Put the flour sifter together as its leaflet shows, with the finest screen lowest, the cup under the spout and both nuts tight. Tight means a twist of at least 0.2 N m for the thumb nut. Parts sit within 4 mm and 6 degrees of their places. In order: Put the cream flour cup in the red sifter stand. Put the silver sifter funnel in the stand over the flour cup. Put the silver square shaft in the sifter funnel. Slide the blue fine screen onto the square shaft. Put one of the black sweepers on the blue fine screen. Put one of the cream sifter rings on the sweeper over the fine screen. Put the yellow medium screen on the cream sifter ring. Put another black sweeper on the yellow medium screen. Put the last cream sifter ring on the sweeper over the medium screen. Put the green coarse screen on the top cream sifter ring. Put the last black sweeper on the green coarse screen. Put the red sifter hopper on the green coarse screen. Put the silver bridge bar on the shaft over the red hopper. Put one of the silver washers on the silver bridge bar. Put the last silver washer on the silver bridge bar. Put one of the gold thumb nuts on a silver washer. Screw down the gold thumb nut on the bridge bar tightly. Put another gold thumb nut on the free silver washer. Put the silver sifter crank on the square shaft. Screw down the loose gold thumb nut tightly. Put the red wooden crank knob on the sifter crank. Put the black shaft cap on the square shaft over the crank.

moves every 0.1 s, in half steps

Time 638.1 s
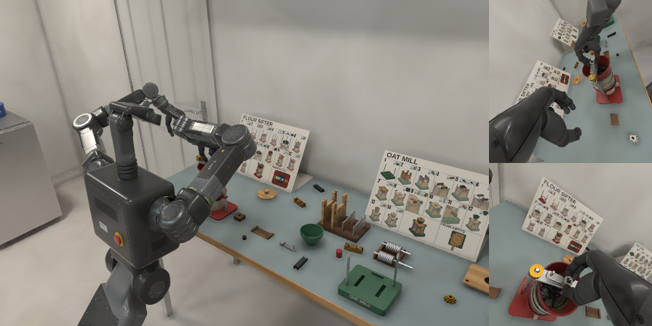C527 R453689623500600508581495558012t514534623i524561624m505561625r490543555l478542551e488636546 L415675663499600501402499519036t515479625i524428626m506428625r490460566l479461560e328650636

Rt502508498
hold
hold
Rt501504499i499497499m500498499
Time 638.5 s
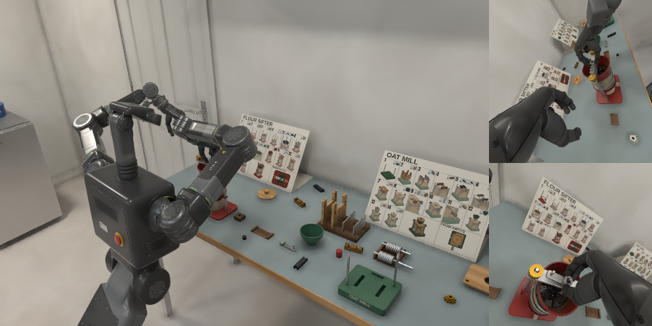C527 R453689623500600508581495558012t515534623i524561624m505561624r490543555l478542551e489638546 L415675663499600501402499519036t515479625i524428626m506428625r490460566l479461560e328650636

Rt499500500i500499500m500501500
Rt499499500i500501500
Rt500499500i500502500m500502500
Rt500498500i500503500m500503500
